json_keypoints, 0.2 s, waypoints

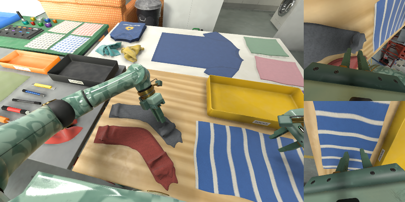R 354 -375 981, 0 0 -100, 95 31 0, 33. L 414 25 914, -38 -50 -78, -47 -62 63, 20. Base. Head 10 52. Camera 127 13 1406, 61 11 -79, 17 -99 0
{"right": {"points": [353.8, -374.6, 1101.3, 328.7, -382.9, 981.3, 379.1, -366.5, 981.3]}, "left": {"points": [459.9, 85.2, 1007.2, 405.0, 12.4, 926.6, 423.7, 37.0, 901.5]}, "base": [0.0, 0.0, 0.000], "head": [0.173, 0.907]}

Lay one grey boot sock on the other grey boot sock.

{"right": {"points": [353.7, -374.5, 1101.1, 328.7, -383.0, 981.1, 379.0, -366.6, 981.1]}, "left": {"points": [449.3, 71.6, 1031.2, 401.4, 8.0, 939.2, 421.8, 35.2, 918.4]}, "base": [0.2, 0.0, 0.000]}
